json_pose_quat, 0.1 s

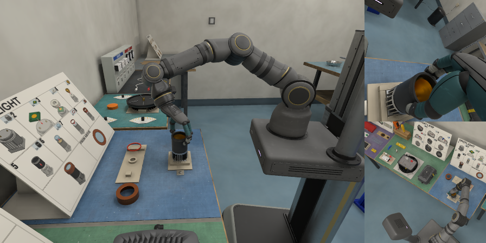R 457 184 915, 1 -1 -100, -81 59 -1, 45, tips 12 11 104, 18 68 105, 3 69 105. Base. Camera 377 730 1256, 12 -88 -45, -99 -13 0
{"arm": {"position": [0.457, 0.184, 0.915], "rotation": [0.001, -0.452, 0.892, -0.005], "gripper": 0.045, "thumb": [0.012, 0.011, 0.104], "index": [0.018, 0.068, 0.105], "middle": [0.003, 0.069, 0.105]}, "base": [0.000, 0.000, 0.000]}

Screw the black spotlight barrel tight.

{"arm": {"position": [0.457, 0.185, 0.916], "rotation": [0.002, -0.182, 0.983, 0.000], "gripper": 0.031, "thumb": [0.014, 0.020, 0.104], "index": [0.018, 0.061, 0.105], "middle": [0.003, 0.066, 0.105]}}
